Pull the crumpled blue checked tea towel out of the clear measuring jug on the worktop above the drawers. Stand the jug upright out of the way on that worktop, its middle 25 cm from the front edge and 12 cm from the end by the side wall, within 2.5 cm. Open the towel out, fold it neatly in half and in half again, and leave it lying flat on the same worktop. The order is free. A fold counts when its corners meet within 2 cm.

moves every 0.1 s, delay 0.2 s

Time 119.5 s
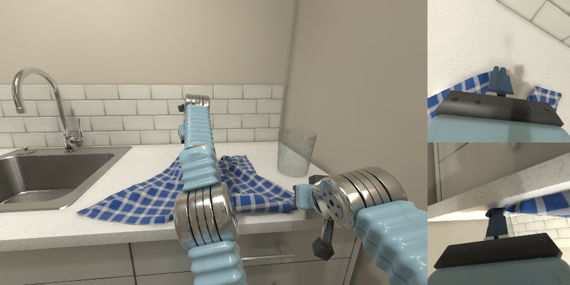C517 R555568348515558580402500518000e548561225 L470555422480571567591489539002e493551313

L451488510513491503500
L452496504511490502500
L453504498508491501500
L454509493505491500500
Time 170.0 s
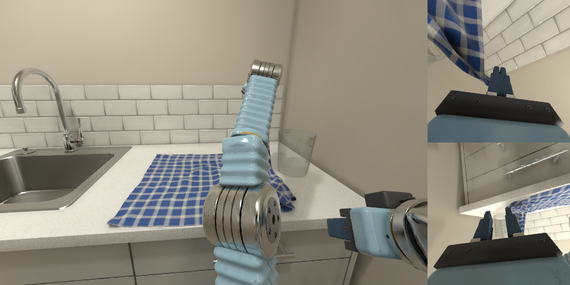C517 R555556305511565575401497517030e548543183 L537514415514537592425443534002e508545304

R530495445493514501500 L510507472488496488500
R531496446493514501500 L510506472487496488500
R529496449493513501500 L509507472487496488500
R526496453494511501500 L509509473487495489500
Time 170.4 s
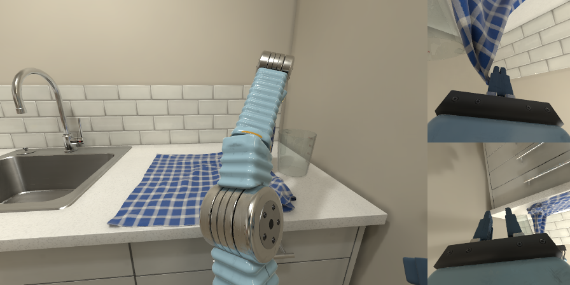C517 R568555284524571566407498536030e543542170 L541517404517549586415463538002e507544302

R519497465495508501500 L507510473487494490500
R511498477497506500500 L505510474486494491500
R505498489 L504512475485493492500
L504512475485493492500
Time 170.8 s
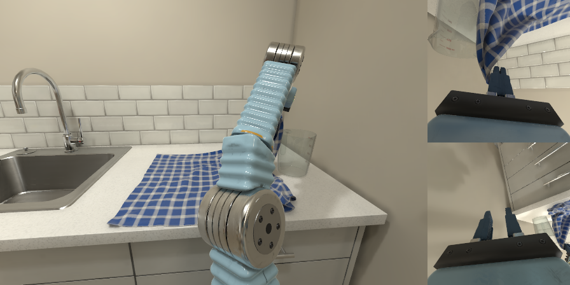C517 R577554268531576557413499548030e539541163 L545521394519560577408483536002e507544301

R500499499 L504512474486492493500
L504512474486492493500
L504512473486492493500
L504513474486492494500
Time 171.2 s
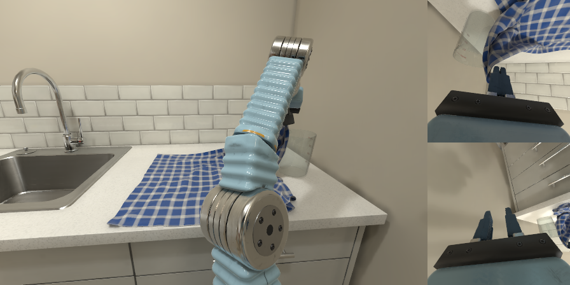C517 R578554266532576556414500550030e539541163 L547526384519573566404499528002e507544301

L503514473486491495500
L503515473486490496500
L503519471487489499500
L503524469488489501500
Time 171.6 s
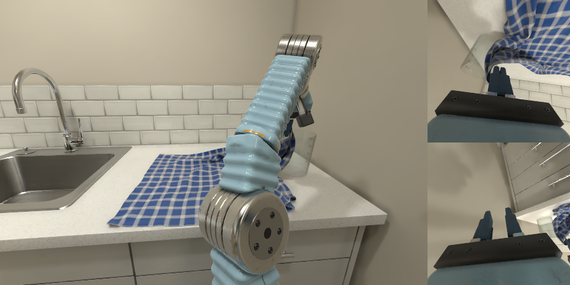C517 R578554266532576556414500550030e539541163 L548533374517583554402511515002e506543299

L503530466489488504500
L502533466490487505500
L503533467492488506500
L502529470493489506500
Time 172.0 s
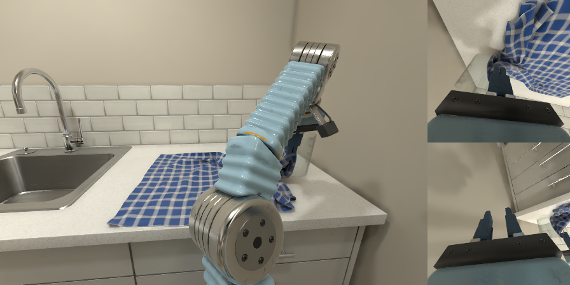C517 R578554266532576556414500550030e539541163 L550543361507590542400509497002e501543294

L501521477495492505500
L501514484496494503500
L500506491
hold
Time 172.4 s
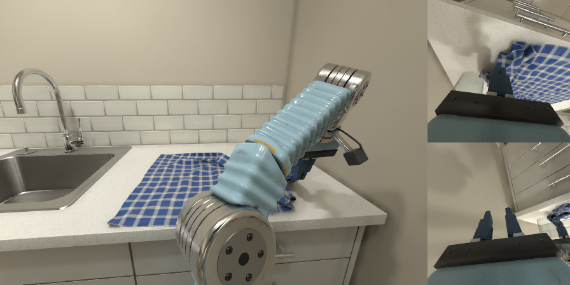C517 R578554266532576556414500550030e539541163 L551555351495594535401501483002e499542291

hold
hold
hold
L498493504501502500500
L497487509502505499500
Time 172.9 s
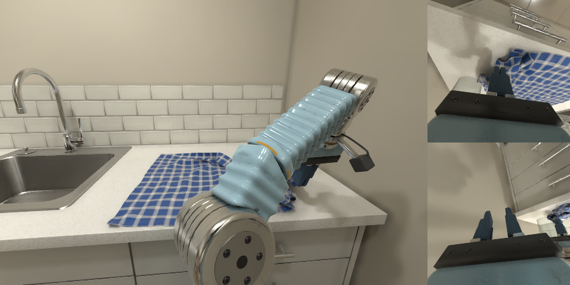C517 R578554266532576556414500550030e539541163 L551556350494594533402500481002e499542291

L495479517504510497500
L494471524506514496500
L492466528508516496500
L492465530509517497500
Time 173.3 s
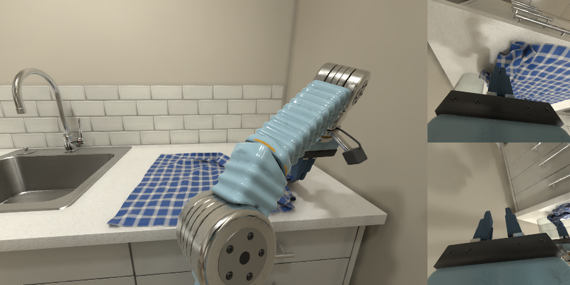C517 R578554266532576556413500550030e539541163 L550550355500593537400503491002e500542293

L492466529510516498500
L493468529512516500500
L493474527513515502500
L493479525514513505500
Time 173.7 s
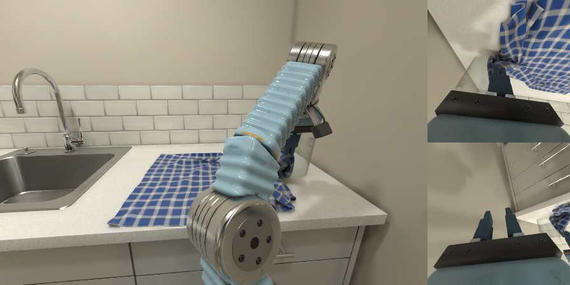C517 R578554266532576556413500550030e539541163 L547537367513588546401507514002e504543298

L493482524514512507500
L493484523514512508500
L493485523514512508500
L492484523515511509500
